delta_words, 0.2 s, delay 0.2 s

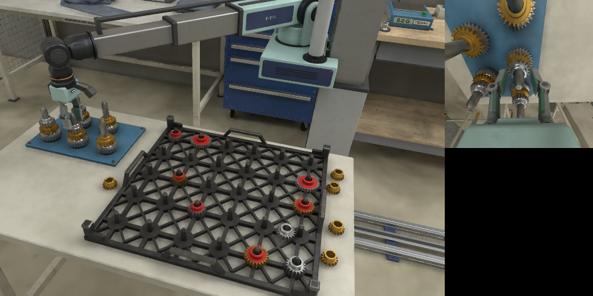R -453 633 966, 0 100 0, -28 0 -96, 46. Base. Camera 736, 2 60 80, 100 -4 0

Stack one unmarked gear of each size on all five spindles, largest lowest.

R right 9 up 55 near 5 tipaway 0 B500500500
